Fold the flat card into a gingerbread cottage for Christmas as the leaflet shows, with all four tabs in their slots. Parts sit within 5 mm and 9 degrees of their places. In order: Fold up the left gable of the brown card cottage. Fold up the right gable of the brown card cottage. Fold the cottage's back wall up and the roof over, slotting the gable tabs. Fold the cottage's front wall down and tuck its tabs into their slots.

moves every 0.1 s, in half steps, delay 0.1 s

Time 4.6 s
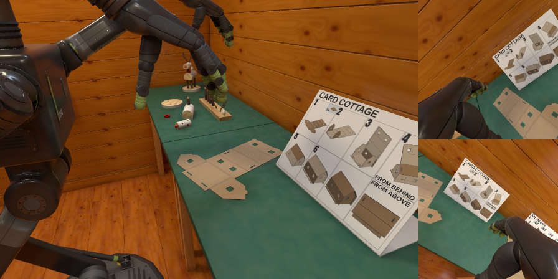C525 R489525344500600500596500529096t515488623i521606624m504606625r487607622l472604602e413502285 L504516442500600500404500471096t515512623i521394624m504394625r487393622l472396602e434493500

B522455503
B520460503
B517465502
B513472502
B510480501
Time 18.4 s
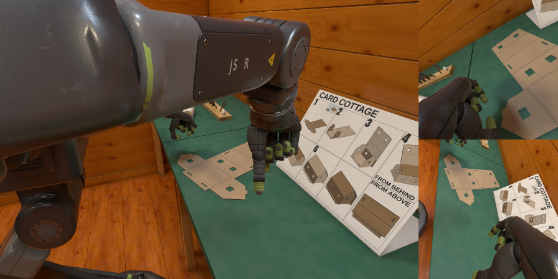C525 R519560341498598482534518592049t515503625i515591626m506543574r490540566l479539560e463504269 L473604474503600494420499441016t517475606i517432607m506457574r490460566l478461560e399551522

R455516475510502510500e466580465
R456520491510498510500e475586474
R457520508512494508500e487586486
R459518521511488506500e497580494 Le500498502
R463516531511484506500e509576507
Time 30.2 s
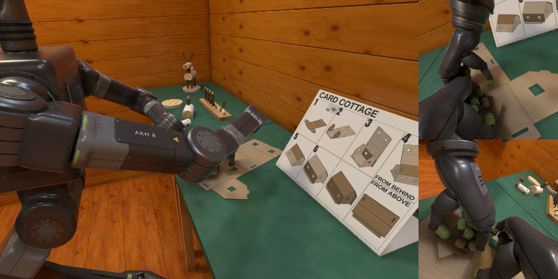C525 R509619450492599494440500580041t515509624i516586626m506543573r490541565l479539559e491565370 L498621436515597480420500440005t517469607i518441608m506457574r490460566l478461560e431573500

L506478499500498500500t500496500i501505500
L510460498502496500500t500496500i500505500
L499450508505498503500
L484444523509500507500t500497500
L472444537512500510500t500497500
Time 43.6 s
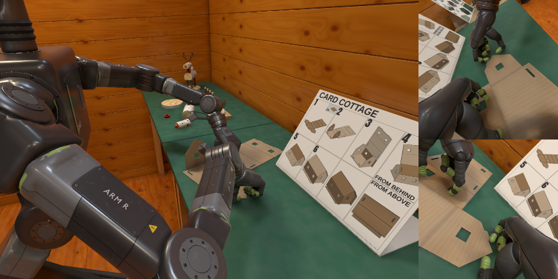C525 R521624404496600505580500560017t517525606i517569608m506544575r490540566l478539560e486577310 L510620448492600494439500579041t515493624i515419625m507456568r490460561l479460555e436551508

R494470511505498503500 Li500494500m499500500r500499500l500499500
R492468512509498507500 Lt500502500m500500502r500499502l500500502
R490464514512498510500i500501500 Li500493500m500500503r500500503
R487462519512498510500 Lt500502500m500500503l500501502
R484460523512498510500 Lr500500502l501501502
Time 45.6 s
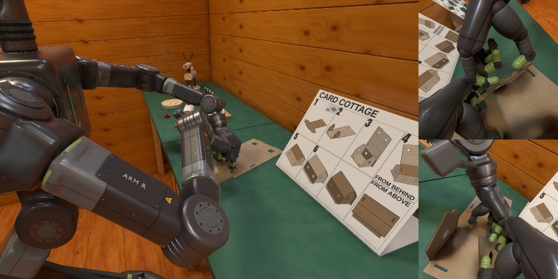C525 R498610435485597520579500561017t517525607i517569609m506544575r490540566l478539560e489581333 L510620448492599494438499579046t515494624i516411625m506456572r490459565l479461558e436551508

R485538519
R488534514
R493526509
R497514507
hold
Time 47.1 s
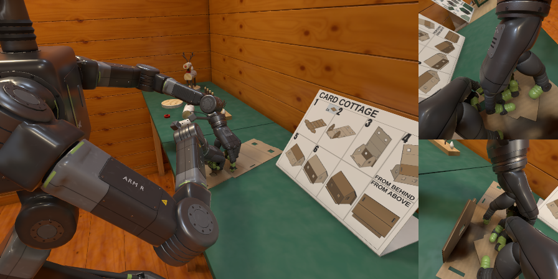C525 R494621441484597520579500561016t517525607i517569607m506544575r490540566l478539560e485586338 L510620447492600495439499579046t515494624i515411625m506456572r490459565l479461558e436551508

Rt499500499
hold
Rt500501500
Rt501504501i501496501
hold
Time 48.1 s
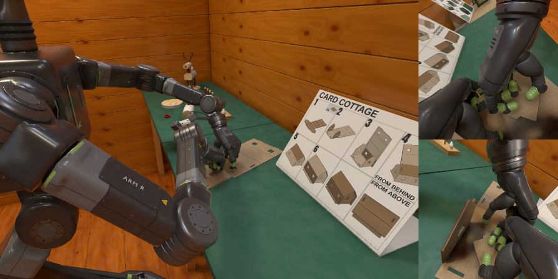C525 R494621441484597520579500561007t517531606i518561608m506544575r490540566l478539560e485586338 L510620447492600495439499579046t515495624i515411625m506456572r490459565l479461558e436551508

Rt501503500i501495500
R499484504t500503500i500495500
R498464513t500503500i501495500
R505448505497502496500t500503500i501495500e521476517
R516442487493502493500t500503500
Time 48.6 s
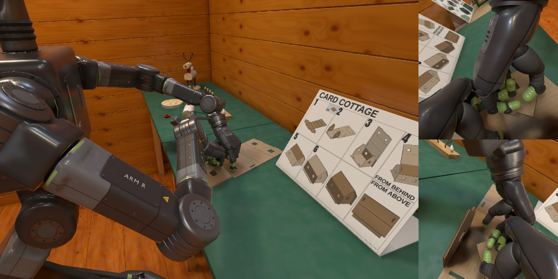C525 R494616442485597520579500561000t518535607i519554608m506544574r490540566l478539560e485585339 L510620447492600495439500579046t515495624i515411625m506456572r490459565l479461558e436551508

R523442470488500492500t500503500i500498500
R530446460486498490500t500504500
R533456456484500489500t500504500
R533462454484500489500t500505500
R533472454486500488500t500502499i500497499
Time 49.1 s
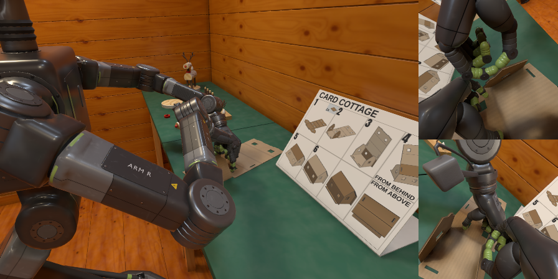C525 R502603433494599508580500561000t518539607i519552608m506544575r490540566l478539560e492576338 L510620447492600495439499579046t515495624i515411625m506456572r490459565l479461558e436551508

R531484456486500488500t501510493i502489493m500500498r500500498l501501498
R524482463486500490500t503518487i504482487m500500497r500500497
R514468477486500492500t504522483i505480483m500500497r500500497l501500497
R495466505488500492500t504522484m500500497r500500497l501500497e517470529
R474478535488500492500t504521484i505482484m500500497r500500497
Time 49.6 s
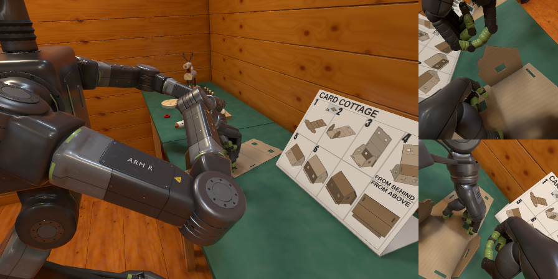C525 R509596424503600496580500560000t518541606i519550607m506544572r490540563l479539557e496570334 L510620447492600495439499579046t515495624i515411625m506456572r490459565l479461558e436551508

R464496547488500492500i505482485m500500497r500500497l500500498
R465512547491500493500t504521485m500500497r500500497l500500498
R478524528495500495500m500500497l500500498
R493530507m500500497r500501497l500501498
R504522489i504482485m500500497l500501498
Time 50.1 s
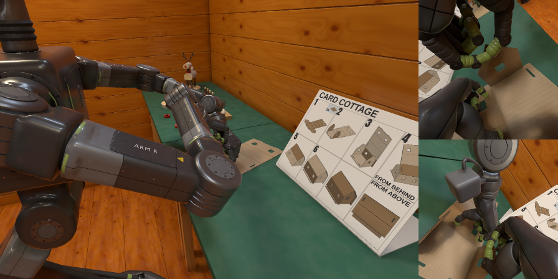C525 R502598433509599488580500560000t517541606i519550608m507544567r490540559l479540554e496568349 L510620448492600495439499579046t515494624i515411625m506456572r490459565l479461558e436551508

R511506480m500500497
R513496480m500501498r500501499l500501499
R513494483t503520486i504482486l500501499
R512496486r499501499
R510496486i504483486r499501499
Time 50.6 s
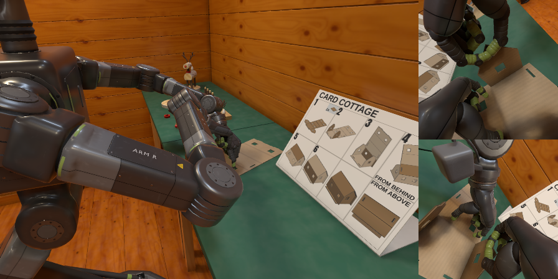C525 R505600429509599489580500560000t517541606i520550608m507545563r490542557l478541551e496569344 L510620448492600495439500579046t515495624i515411625m506456572r490459565l479461558e436551508

R505498491t503519487i504483487
R503500495r500501500
R502500498
Rt503518487i504484487
R500498498l500500501
hold
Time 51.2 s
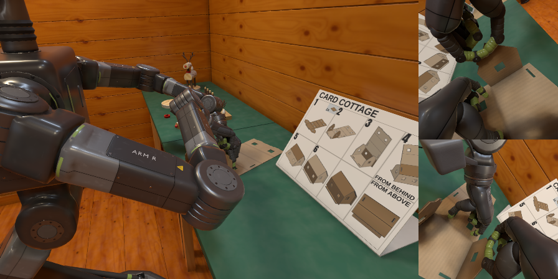C525 R506600427509599489580500561000t517541606i519550608m507545563r490543556l478542552e497569342 L510620447492600495439499579046t515495624i515411625m506456572r490459565l479461558e436551508

Rt503519486i504483486
Rl501500500
hold
Ri504483487
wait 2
Rt503518487i504484487
hold
Rt503519487i504483487
Rt503519486
hold
Rt503518487i504484487
hold
Ri504483487
Rt503519486
R500498498
Rt503518487i504484487
hold
R500498498t503519487i504483487
Rt503519486
hold
Rt503518487i504484487
hold
Ri504483487
Rt503519486
hold
R495500505t503518487i504484487 L494504503m500500501l500500501
R488500512 L494492503t500503500i500498500r500500501
R488482510t503519487i504483487 L503480508t500504500i500497500m500500502l500500501
R492456501t503519486e510476512 L517470513
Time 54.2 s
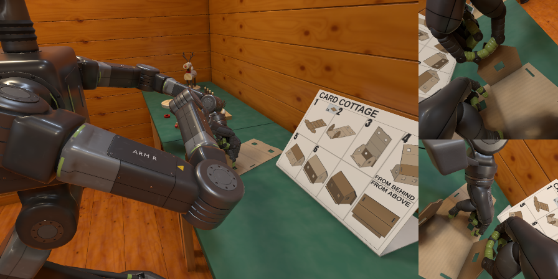C525 R505600428509599489580500560000t517541606i519550608m507545563r490543557l478542552e497569343 L509620448491599495439499579048t515496624i515410625m506456573r490459565l479461559e436551508

R485456496508496497500 L521474527500490500500
R473480495517492491500t503518487i504484487 L517486540502476500500
R467496496522490488500 L514496548502466498500
R465498498524488486500i504483487 L514498548502462498500
R464498500524488488500t503519486 L516498548502462500500e486484513
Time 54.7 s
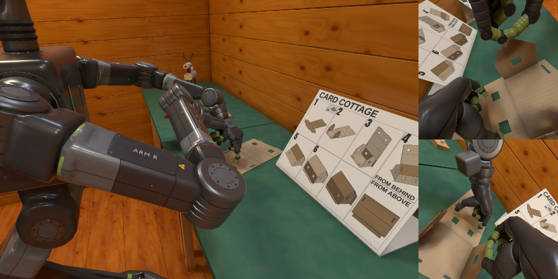C525 R500593429515599499576489564000t517541606i519550608m507545563r490543557l478542552e497569340 L514615457493600494428499569051t515498624i515408625m506456575r490459565l479461559e434549511

R465500498524490488500 L516500548502464500500e490482510
R465500498524490488500t503518487i504484487 L515500550502464498500
R463500496524488488500 L513500553504464497500
R471498497517492491500t503519487i504483487 L513500551504464499500
R486498498t503519486 L514498548502464500500
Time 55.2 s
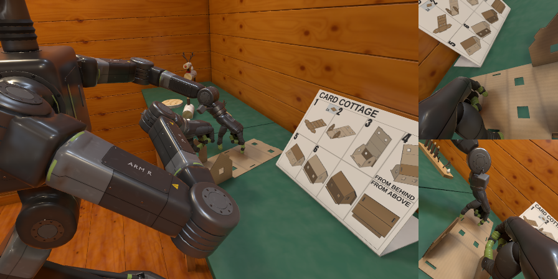C525 R491593430525594523567466566000t517541606i519550608m507545563r490543557l478542552e493575331 L519616471496600493409499541051t515498624i515408625m506456575r490459565l479461559e430545514

Rt503519487 L517496550502462498500
R500500498500500500500t503518487i504484487 L515496552504462497500
L513498549504464499500
L514498546502464500500
Rt503519486i504483486 L509498529502474500500
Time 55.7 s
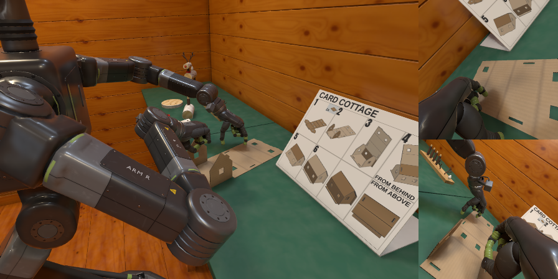C525 R490593430526593526565463566000t517541606i519550608m507545563r490543557l478542552e492576331 L523616486499600495400499504051t515498624i515408625m506456575r490459565l479461559e428545515

L504498511
hold
Ri504483487
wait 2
Rt503518487i504484487
R497496496 L497498496
Ri504483487
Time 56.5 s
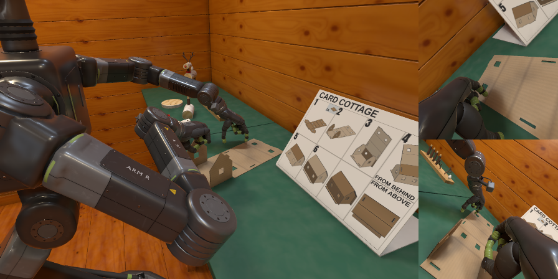C525 R490593430526593526565463566000t517541606i519550608m507545563r490543557l478542552e492576330 L524616489500600495400500496051t515498624i515408625m506456575r490459565l479461559e428545515

Rt503519486 L497498496
R500498498
Rt503518487i504484487
hold
Rt504515491i502490494m500499501
Rt519526490i498509508m499497517r500496504l501499501
Rt532536487i499550514m497518551r500498532l502496514
Rt537545479i503581497m496570558r496531560l496509542
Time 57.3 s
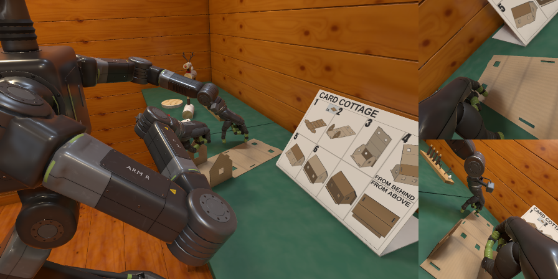C525 R490593430526593526565463566000t520543608i519552609m507543567r490542557l479541552e492576330 L524616488500600495400500496051t515498624i515408625m506456575r490459565l479461559e428545515

Rt524539477i505575484m497604525r491588548l486550549
Rt509531476i509545476m500587493r493600513l477580522
Rl483568497
Rt499508491i503501499m502510493l493532487
Rt499495505i495478518m500481511r501496502l500506495
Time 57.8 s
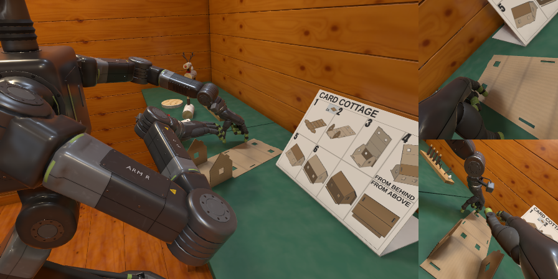C525 R490593430526593526565463566027t559601576i525640600m504645610r482634607l459609597e492576330 L524616488500600495400500496051t515498624i515408625m506456575r490459565l479461559e428545515

Rt495478513i491445529m500433514r502456517l503483508
Rt484464514i492420522m501404482r505413498l512442506
Rt471454503i497431508m502422455r506414462l517426478
Rt472463494i500462498m502463454r506447451l513445460
Rt481476494i500489498l508479465
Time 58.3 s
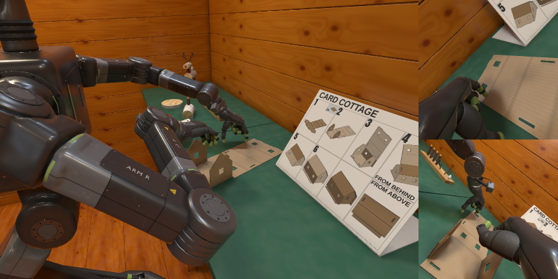C525 R490593430526593526565463566000t542570588i516565628m505551599r488554604l469559598e492576330 L524616488500600495400500496051t515498624i515408625m506456575r490459565l479461559e428545515

Rt490489496i500498499m501499492l504498486
Rt496496498i500498499r500500494l502500495
R498506498504500497500t497497499i501494498m500500499r500501495l501501496 L507498505t500497497i500508492
R496520501507500493500 L519498515t501491491i501513484e515494493
R496536503512498488500l500500499 L533498527t501487483i501512483
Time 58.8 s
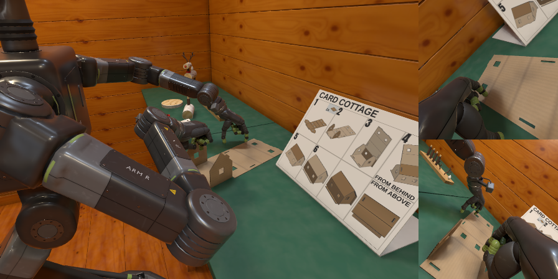C525 R489594430528592527565461565000t522545581i517550625m506544574r490540567l478539560e491578329 L525616490500600495400500496046t515496623i515414621m506456575r490459565l479461559e430544514

R494548503517498483500i500497499e471532471 L547500536t501489486i501510490
R491558506521498480500e463538472 L556504539t500489491i501510497
R486562513523498480500e456544481 L558506541t501490497i501505500
R481562522521496480500e457546495 L552510540t501495499i501505500
R478554528518496485500e461538511 L540518532t500498499
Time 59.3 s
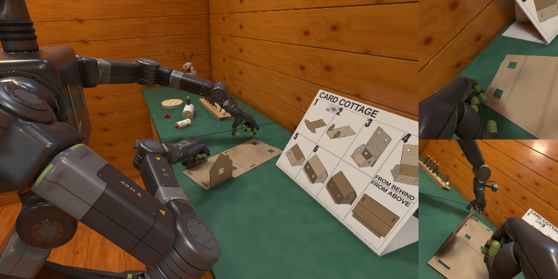C525 R488607433540582541557443559000t521544581i518546624m506544574r490540566l478539560e483586324 L537617499499600495400499496022t516479607i517429608m506456575r490459565l479461559e438546508

R481544530512498490500 L526526522
R486530527509498492500 L517524513
R491516518505498495500 L510518508i500502500
R495504507 Lt500496499i500505498m500500498r500500499l500500499
Lt501500500i500501499m500500499r500500501l500500501
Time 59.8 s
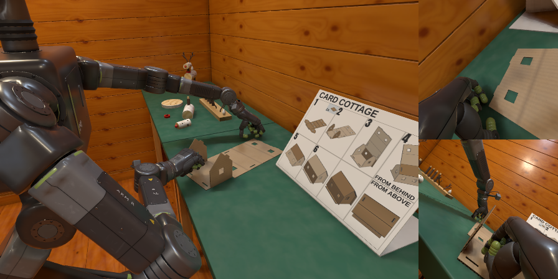C525 R485617441546573550550432554000t521544581i518546624m506544574r490540566l478539560e476594328 L544624505499600495400499496018t516477606i517432608m506456575r490459565l479461559e446552499

Lt501498500i500498500
Lm500500501
L498498498
hold
R499506496 L500504498
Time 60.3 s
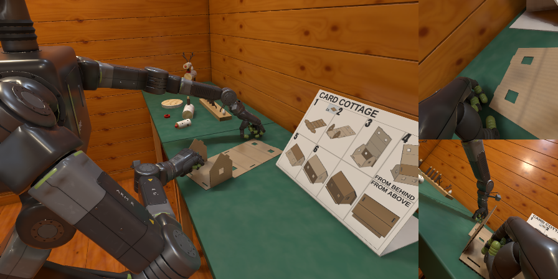C525 R484617441546573550550432554000t521544581i518546624m506544574r490540566l478539560e476594328 L544624505500600495400500496016t517474606i517431607m506456574r490459566l478461560e446552499

R499512496 L501510496
R500512498 L499510496
R500506498 L499504496
R500504498 Lt500501501
L498504498500500500500i499500501
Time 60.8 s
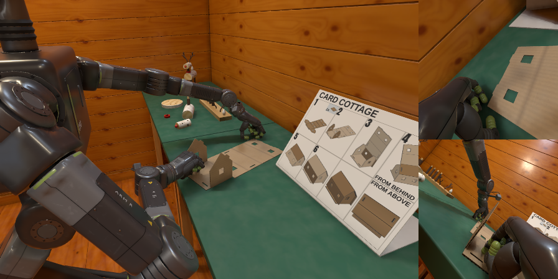C525 R485620441546573550550432554000t521544581i518546624m506544574r490540566l478539560e475594328 L545625505500600495400500496015t517474606i518432607m506456574r490459566l478461560e447554498

R500502498
R500502498
R500502500
Ri500501501 Li499499501
hold
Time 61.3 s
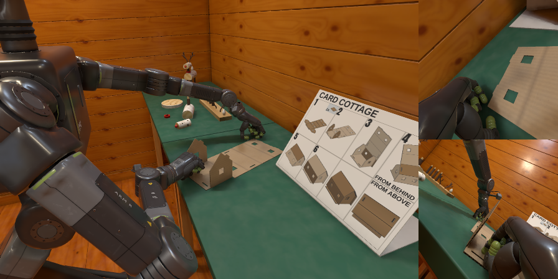C525 R485620441546573550550432554000t521544581i518546624m506544574r490540566l478539560e475595328 L545625505500600495400500496016t517475606i517432607m506456574r490459566l478461560e447554498

Li499499502
Lt499501502i499498502
R500500498i500501500
hold
R500502498
Ri499503501 L498506498t500501501
R500502500i499504501
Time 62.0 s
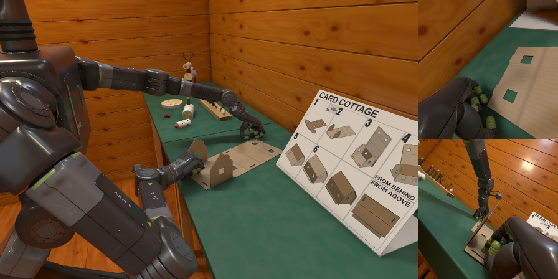C525 R485621440546573550550432554000t521544581i517548624m506544574r490540566l478539560e474595328 L545625505500600495400500496015t517474607i517432608m506456574r490459566l478461560e447554498

R500502500i499503501
Ri499502500
Ri499501500 Li499497501
hold
Ri500499500 Lt500502500
Ri501493498
Ri501492497
R500502500i501491497
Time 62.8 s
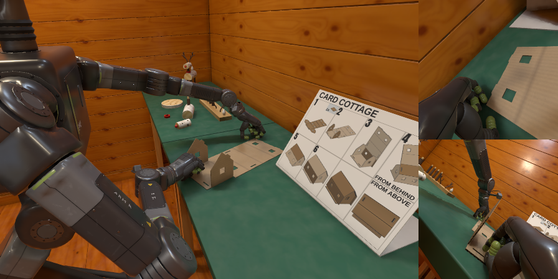C525 R484621441546573550550432554000t521544581i517552625m506544574r490540566l478539560e474595328 L545625505500600495400500496016t517475606i517432607m506456574r490459566l478461560e447554498

Ri501492497
Ri501492497
Ri501493497
Ri501493497
Ri501492497 Lt500501501
hold
Ri502491496
Ri502489495
Ri502489495
